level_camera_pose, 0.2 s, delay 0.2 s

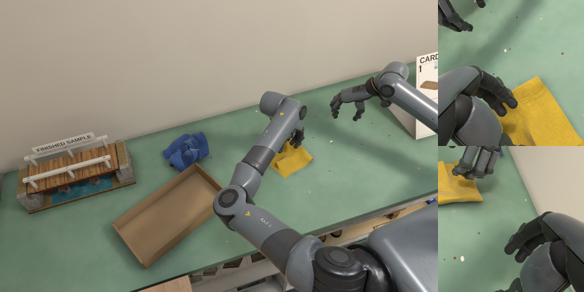R 392 931 879, 0 100 0, -93 0 38, 50, tips 17 14 124, 27 80 125, 6 80 125, -16 80 121. L 173 952 766, -17 97 -18, -80 -25 -55, 51, tips 17 -13 123, 27 -80 125, 6 -80 125, -16 -80 121. Camera 1027, -5 77 63, 100 7 0
R598733470500600500407500538050t500500500i500500500m500500500r500500500 L543738441483597482420475445051t500500500i500500500m500500500r500500500

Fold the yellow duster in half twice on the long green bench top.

Rt500499500i500501500m500501499 L549742443482596481420474445051t500499500
